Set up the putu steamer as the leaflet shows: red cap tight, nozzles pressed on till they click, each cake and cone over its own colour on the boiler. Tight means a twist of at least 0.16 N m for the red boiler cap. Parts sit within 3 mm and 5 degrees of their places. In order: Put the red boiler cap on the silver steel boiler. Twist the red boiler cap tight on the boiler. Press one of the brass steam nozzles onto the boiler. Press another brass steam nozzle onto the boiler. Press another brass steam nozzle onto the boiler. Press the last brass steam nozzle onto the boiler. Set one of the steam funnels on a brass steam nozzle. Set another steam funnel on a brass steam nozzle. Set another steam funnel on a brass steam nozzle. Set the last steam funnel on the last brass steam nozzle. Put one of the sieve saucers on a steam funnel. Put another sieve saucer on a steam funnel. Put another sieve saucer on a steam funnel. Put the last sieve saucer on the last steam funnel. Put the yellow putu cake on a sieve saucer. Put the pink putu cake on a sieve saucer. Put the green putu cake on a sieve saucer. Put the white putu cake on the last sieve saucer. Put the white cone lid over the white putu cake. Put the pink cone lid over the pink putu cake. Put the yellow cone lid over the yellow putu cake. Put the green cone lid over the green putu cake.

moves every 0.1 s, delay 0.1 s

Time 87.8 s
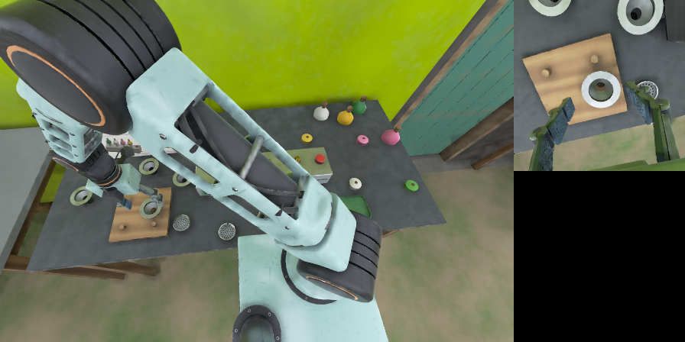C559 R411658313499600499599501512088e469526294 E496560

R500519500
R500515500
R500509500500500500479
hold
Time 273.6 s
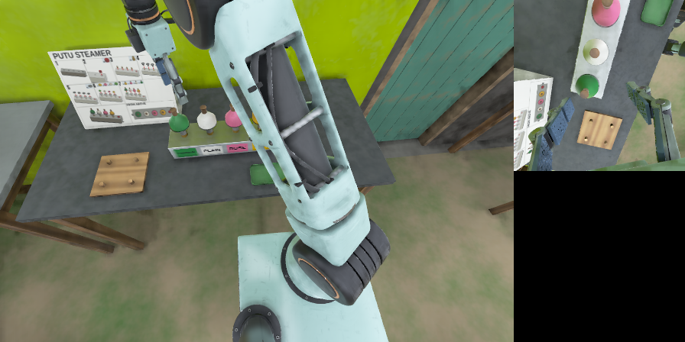C559 R442602379499600501560502420090e494514309 E495560

hold
hold
hold
hold
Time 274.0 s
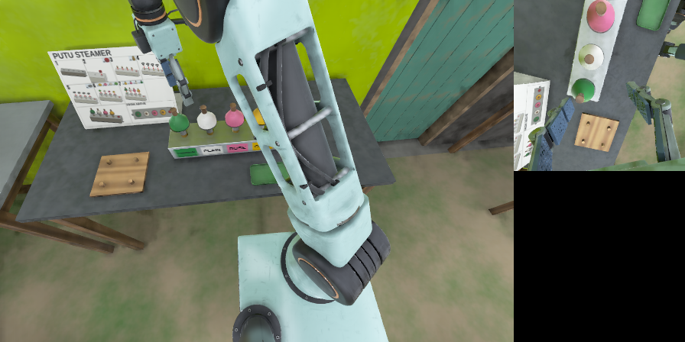C559 R444602379499600501560501420090e494514309 E495560

hold
hold
hold
hold
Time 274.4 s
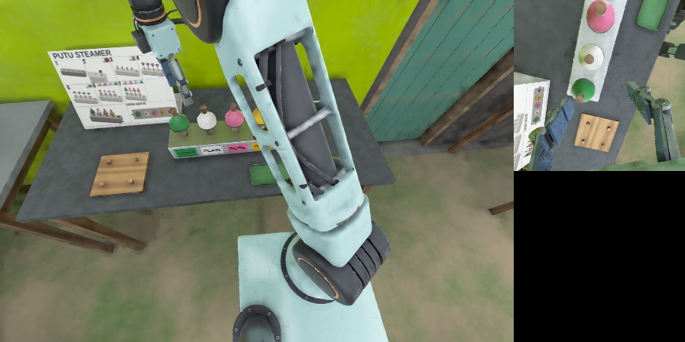C559 R444602379499600501560501420090e494515309 E495560

hold
hold
hold
hold
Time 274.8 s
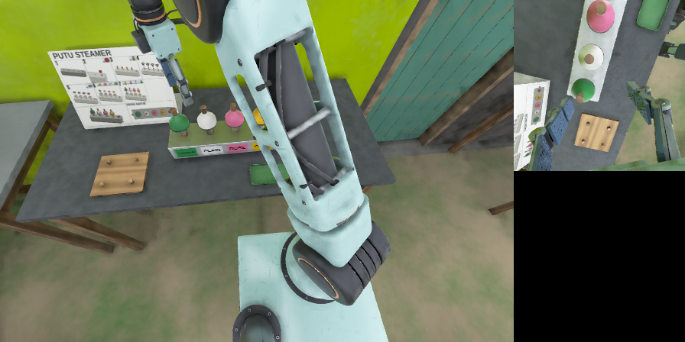C559 R444602379499600501560501420090e494515309 E495560

done
